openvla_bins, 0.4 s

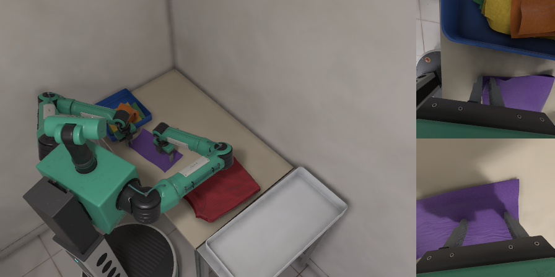R -231 93 1866, 0 62 79, 77 50 -40, 75. L -442 26 1916, 0 62 79, 77 -51 39, 14. Base. Camera 1543, 0 -61 -79

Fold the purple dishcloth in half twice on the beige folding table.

128 128 128 128 128 128 173 124 131 126 128 128 128 32 128 128 128
